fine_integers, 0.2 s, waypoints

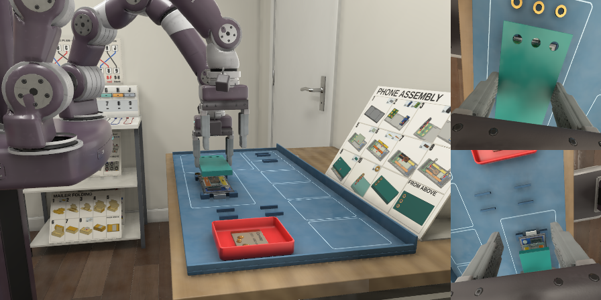R 413 -161 162, 1 0 -100, -100 1 -1, 70. L 413 12 75, 0 1 -100, 100 -1 0, 75. Base. Camera 274 -927 324, 18 96 -22, 98 -18 -1
41274,-16094,16196,-22054,22335,-87,7018,41274,1231,7539,-22310,-22014,-54,7520,0,0,0

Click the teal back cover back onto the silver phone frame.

41336,-16045,16158,-22135,22291,-74,7018,41454,-782,5421,-22208,-22139,-94,6521,13,3,4
